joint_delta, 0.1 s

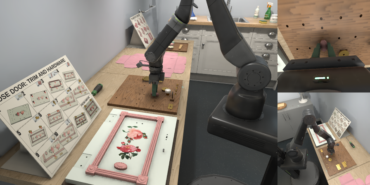R joints -15 43 103 0 35 -6, 483 43 20, 0 0 -100, 35 -94 0, 23. Torso joints 501. Base. Camera -24 922 545, 51 -73 -46, -82 -57 0

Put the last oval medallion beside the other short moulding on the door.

R497476497500527503477 B500500500
